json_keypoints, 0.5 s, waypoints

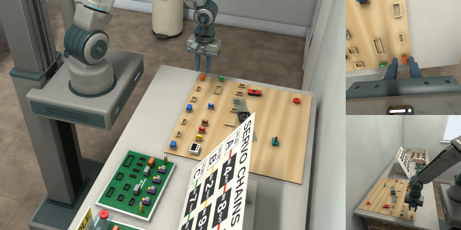R 402 198 918, 0 0 -100, -100 7 0, 26. Base. Camera 652 -1046 1835, -21 71 -67, 96 28 0
{"arm": {"points": [402.0, 198.2, 1038.3, 425.0, 196.6, 918.3, 379.3, 199.9, 918.3]}, "base": [0.0, 0.0, 0.000]}

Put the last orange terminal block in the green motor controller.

{"arm": {"points": [402.0, 214.4, 1034.4, 425.6, 215.4, 914.6, 379.8, 216.3, 914.3]}}
